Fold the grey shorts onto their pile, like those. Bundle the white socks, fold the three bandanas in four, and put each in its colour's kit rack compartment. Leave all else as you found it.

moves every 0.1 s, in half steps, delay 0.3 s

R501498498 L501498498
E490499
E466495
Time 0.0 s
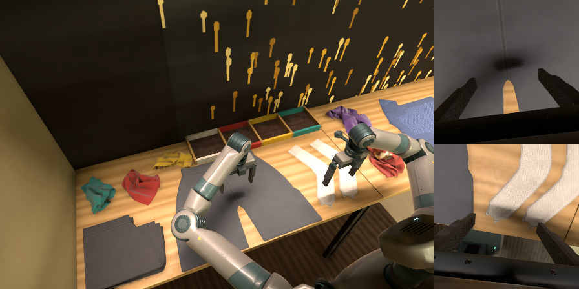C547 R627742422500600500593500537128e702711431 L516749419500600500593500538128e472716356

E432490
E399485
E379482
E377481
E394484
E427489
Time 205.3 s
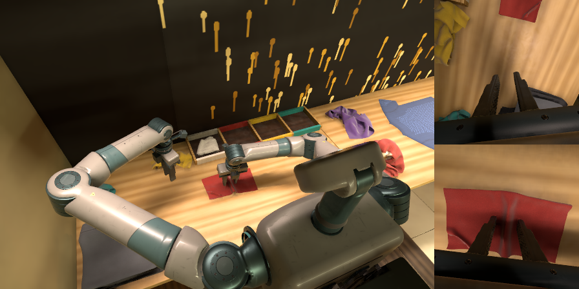C547 R511774441495598518597500525043e598710442 L447729418500600500566500425030e403648347

R503506499
R503506499500500500493
R503504499
hold
hold
R504506500500500500492
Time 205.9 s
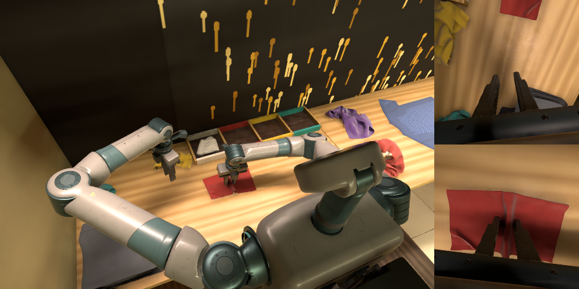C547 R511774441495598518597500525030e598710442 L447729418500600500566500425030e403648347

hold
R504504500
hold
R503504499500500500493
R503506499
hold
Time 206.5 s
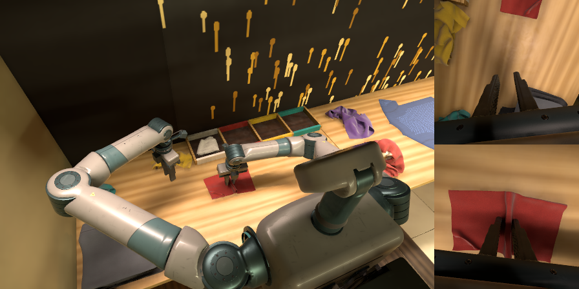C547 R511774441495598518597500525022e598710442 L447729418500600500566500425030e403648347

hold
R503504499502500501494
hold
R504506500
hold
R504506500500500500495
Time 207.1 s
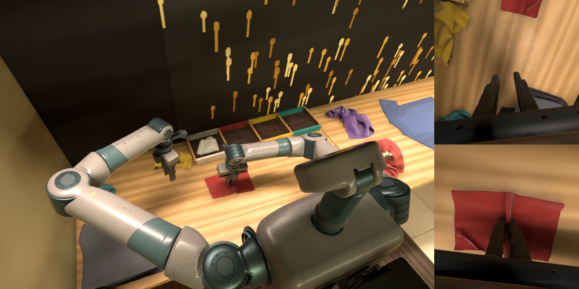C547 R510774441495598518597500525010e598710442 L447729418500600500566500425030e403648347

R504504500500500500495
hold
hold
R504506500
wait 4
R505504498
hold
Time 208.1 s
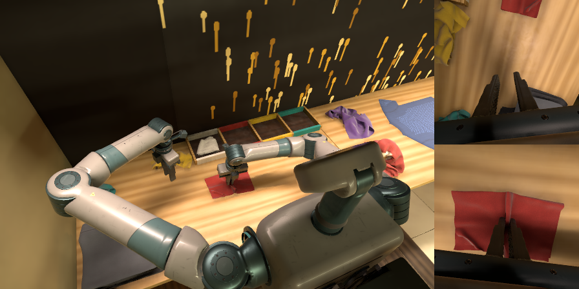C547 R510774441494598519597501525009e598710442 L447730418500600500566500425030e403648347

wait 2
R503492499
R504482500
R503466499
R503448499
R501432498
R501422498
R503418499
R503418503
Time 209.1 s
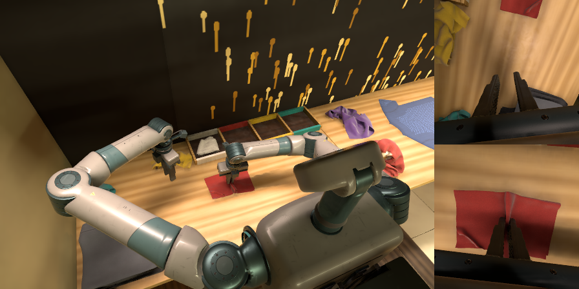C547 R511769441495598519597500525009e598707443 L447730419500600500566500425030e403648347

R506420507e494444521
R506420513e495420528
R508420523e500418528
R508422529498502499500e504428523
R511426532e506440517
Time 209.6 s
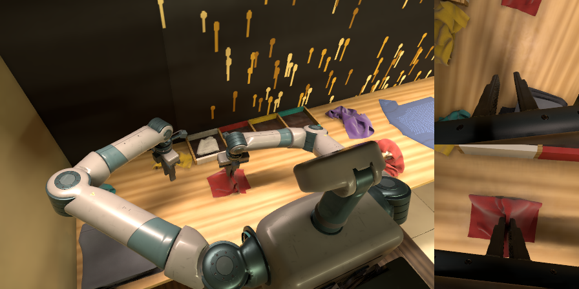C547 R511755441495598519597500525009e596701446 L447730419500600500566500425030e403648347

R509434532e507440516
R508444529500500500500e507442514
R507458525e508448512
R507474516e508468507
R505486509e505482504
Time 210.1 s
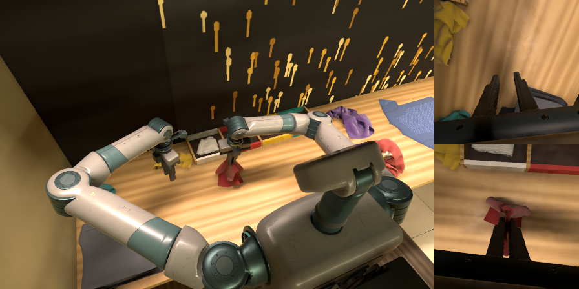C547 R512740447495598518597500525009e597687450 L447729419500600500566500425030e403648347

hold
hold
hold
hold
hold
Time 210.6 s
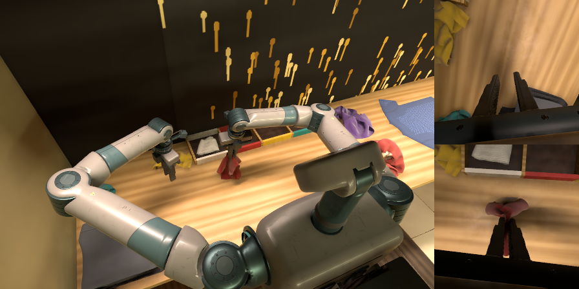C547 R512735450495598518597500525009e599680452 L447729419500600500566500425030e403648347

hold
hold
hold
hold
hold
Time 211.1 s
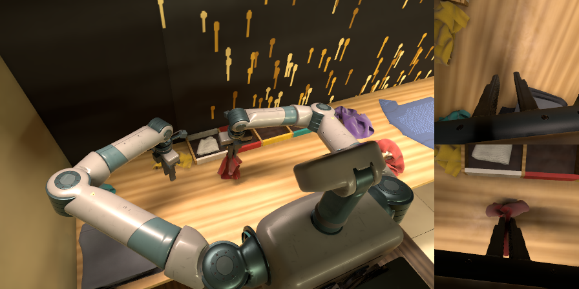C547 R512735450495598518597500525009e599680452 L447729419500600500566500425030e403648347

hold
hold
hold
hold
hold
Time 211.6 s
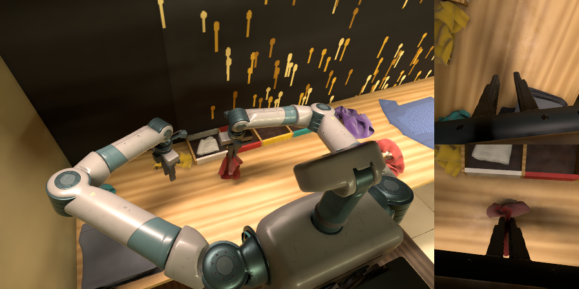C547 R512735450495598518597500525009e599680452 L447730419500600500566500425030e403648347

R503496499
R503490499 L504498500499496497500
R501480498 L507498499500492494500
R501468496 L510500497499484487500
R502458494 L513502494499478482500
R503448493e498456506 L514502493498474478500
R505442493e501440507 L516502493499470476500
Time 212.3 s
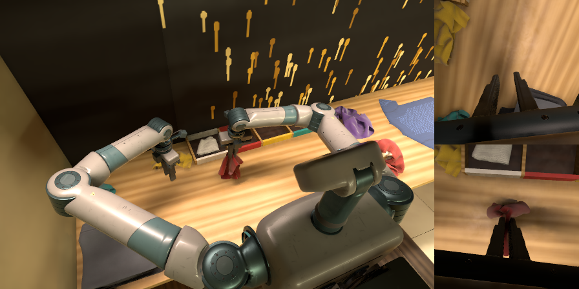C547 R512734450495598518597500525009e599679452 L447730419501600500567500426030e403649347

R507438494e500434506 L517500494500468474500
R507438492 L517502494499468471500
R505438493 L517502494499468471500
R505438493e495446502 L517502494499468471500
R503438493e500430500 L517502494499468471500
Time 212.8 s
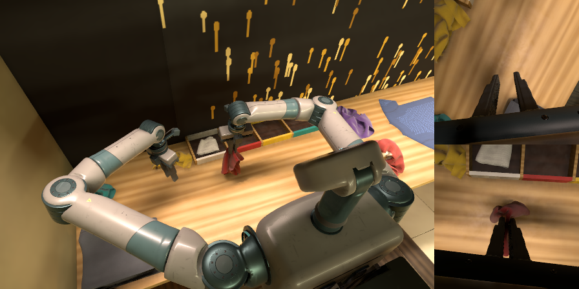C547 R513725449495598519597500525009e598671453 L449730418515599500578489439030e400652342

R506438491 L519500495499466471500e487524467
R505436493 L517500494499466471500e488520465
R505434493 L519498495499466471500
R505438493e495454496 L517502494499468471500
R503438493e500440494 L519502495500468472500
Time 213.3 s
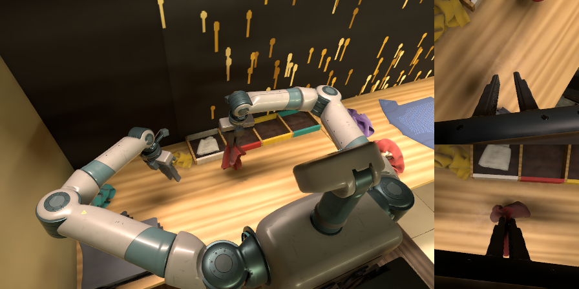C547 R513713448495598519597500525009e598659453 L452731417533594505586472457030e397657335

R502438494e497440492 L517502494500468472500
R503438493e495446491 L517502494498468473500
R503440493 L517500494498470473500
R505444493 L517500496499472476505
R504456495e499466493 L514500497499476480500
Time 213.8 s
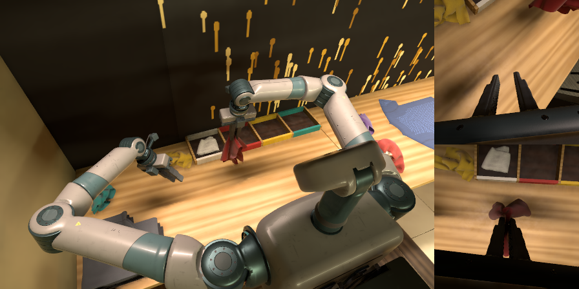C547 R513701447495598518597500525009e599648452 L455732416549586513586455477030e395661327

R503464497e499466493 L512500496500482485500
R503476497e502472494
Re499488497
L503498497501498498500
L503498499
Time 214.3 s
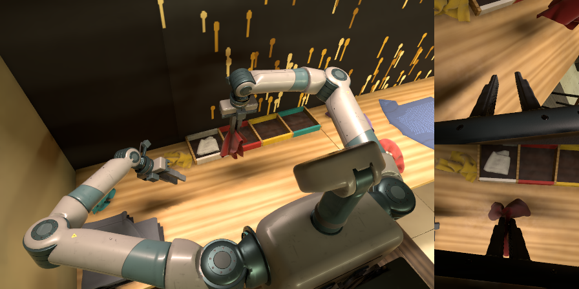C547 R513691446495598518597500525009e598640451 L458732415558578522581442493035e394664320

hold
hold
hold
hold
hold
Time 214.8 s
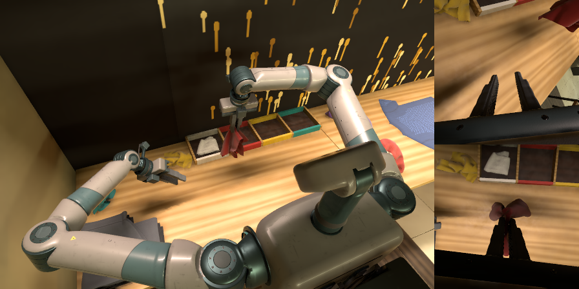C547 R513690446495598518597500525009e599638451 L458732415559577524580440495035e393665319

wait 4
L506498500496496499500
L508496501491492494500
L513494505484486491500
L516494509479480487500
L520494510474476485500
L523492512471472482500
L523492512467470480500
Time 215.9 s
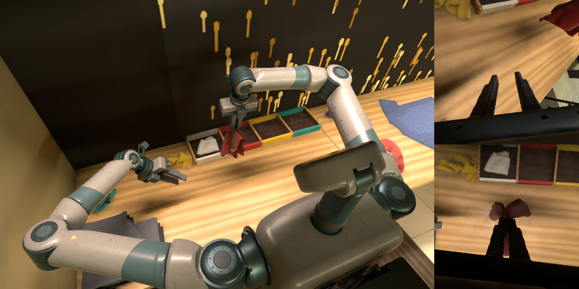C547 R513690446495598518597500525009e599638451 L459732416561576522578438501035e394665320

L523490513468468478500
L523490513467468480500
L523490513467468480500
L523490513467470480500e506494528
L524490514468470478500e506496524
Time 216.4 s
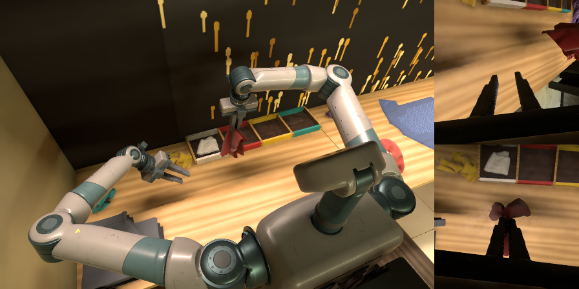C547 R513690446495598518597500525009e599638451 L463731418566573519567432529035e394665324

L524490514470470479500
L523490513469468481500
L521490513467468480500
L522490511467468480500
L523490512467470480500
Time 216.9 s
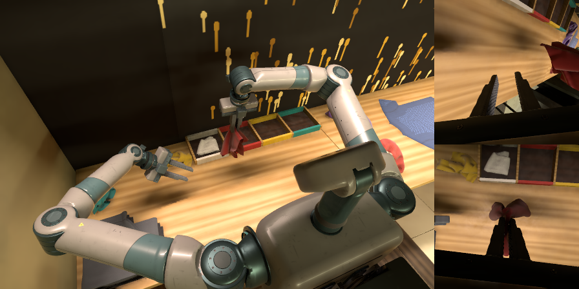C547 R513689446495598518597500525009e599638451 L467729421572567518548433557035e395664329

L523492512467470480500
L525492512467470480500
L523492512468470478500
L523492513470468479500
L523490513468468478500
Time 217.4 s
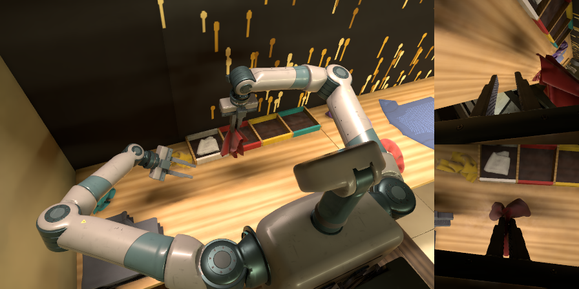C547 R513690446495598518597500525009e599638451 L471728424577561519523445581035e396665332

L525490512467468480500
L525490512467470480500e502512505
L525492512467470480500e502516505
L523492513469470481500e502520505
L523490513469470481500e502526501
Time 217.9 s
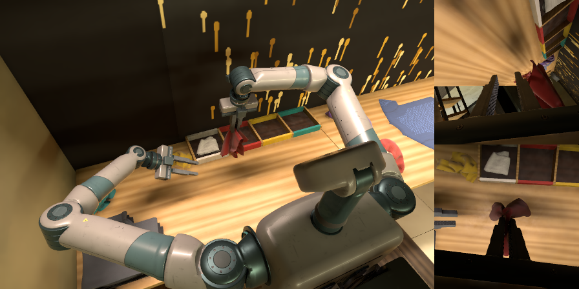C547 R513690446495598518597500525009e599638451 L475727426580555523500462592035e397666332

L523490513469470481500e502526501
L523490512469470481500e503530499
L522490511473472483500e502520501
L518492509478476485500e502514501
L513494505483482489500e501504503
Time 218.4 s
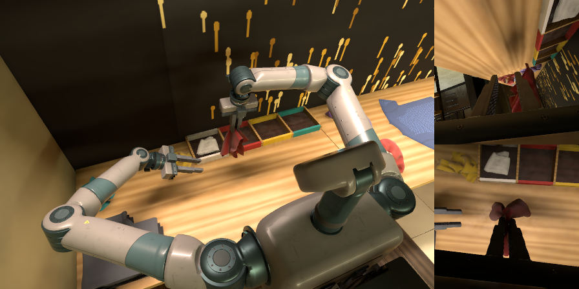C547 R513689446495598518597500525009e599638451 L479725429582550528477484596035e397669332

R504498500502500501500 Le501502503
L504496501
hold
L503498499498500499500
hold
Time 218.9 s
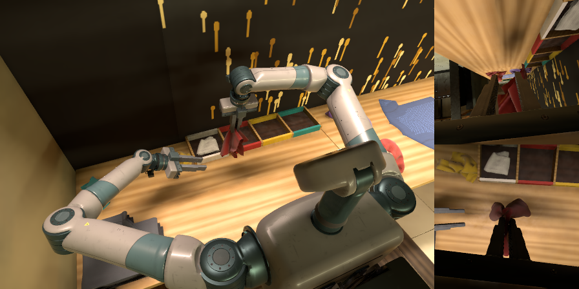C547 R513690446495598519597500525009e599638451 L482724431582547532464499593035e397671332

hold
hold
L504500510501502498500
L506504524501506496500e513534531
L508510544502512494500e524556553
L513516559503516493500e534570570
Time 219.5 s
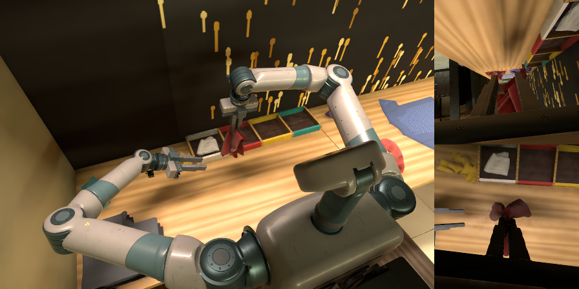C547 R513690446495598519597500525009e599638451 L482724431582547532463501593035e397671332

L520520568504520491500e547580586
L527522571504522489500e558582597
L533522567505524487500e566578598
L541522559505524487505e572572595
L548522547503520488500e571566587
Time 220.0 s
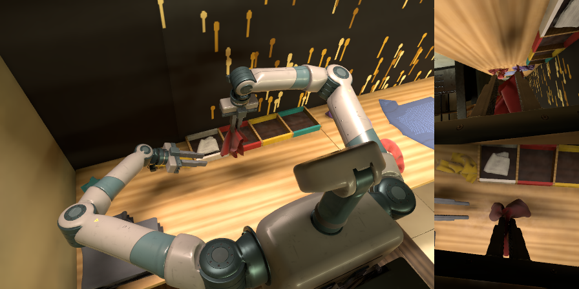C547 R513690446495598519597500525009e599638451 L483727439586543526471501596035e401680341

L552522536502518490500e568562572
L558522528e558550555
L563522519
L568520514
L568518508
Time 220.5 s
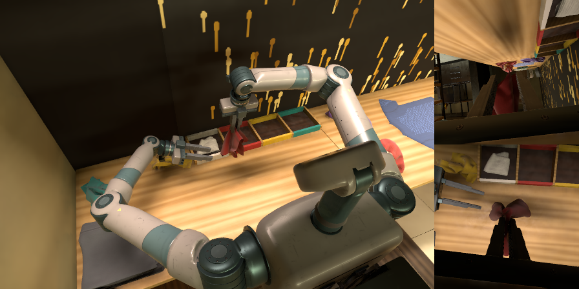C547 R513690446495598519597500525009e599638451 L490731451593535513486500599040e414694358

L559514502502500501500
L548512498
L532506496
hold
hold
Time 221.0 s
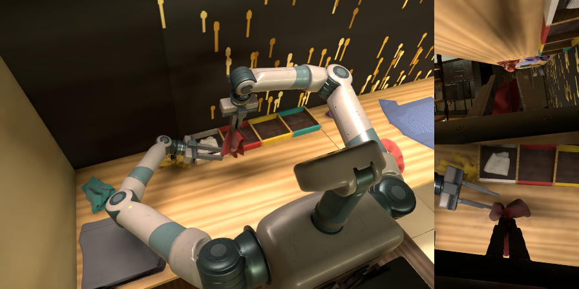C547 R514690446495598519597500525009e599637451 L502736454593534511489500599040e420700364

hold
hold
hold
L501498498500500500482
hold
hold
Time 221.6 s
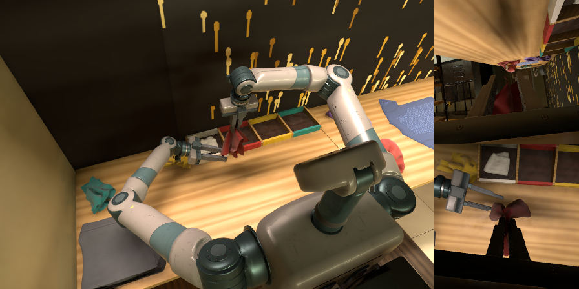C547 R514690446495598519597500525009e599637451 L506737453593534511489500599040e421701365

hold
L503498499500500500488
hold
L503498497500500500495
L503498497500500500495
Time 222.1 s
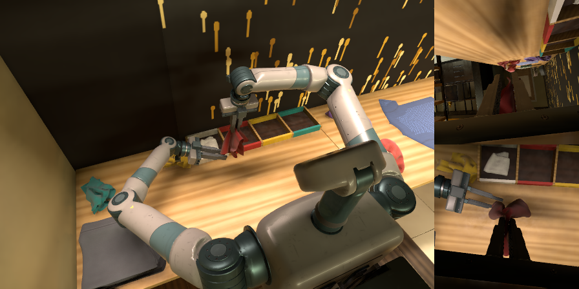C547 R514690446495598519597500525009e599637451 L506737453593534511489500599010e421701364

hold
hold
hold
hold
hold
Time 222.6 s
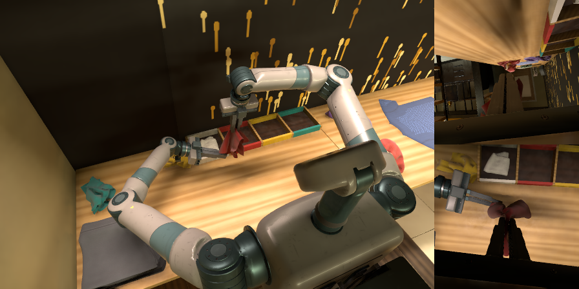C547 R514690446495598519597500525009e599637451 L506737453594534511489500599002e421701364

hold
hold
hold
hold
hold
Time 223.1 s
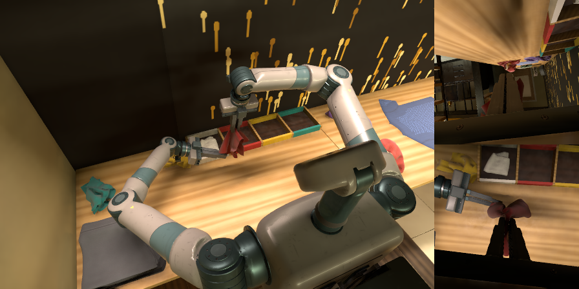C547 R514690446495598519597500525009e599637451 L506737453594534511489500599002e421701364

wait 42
R503500497 L493492495500498506500
R505502498 L482484491498498510500
R508504497 L467472485497496518500
R510506497 L457464478496494526500
R512508498 L448452475496492533500e452408481
R513510499 L443442475494492536500
R515512500 L444434473493492540500
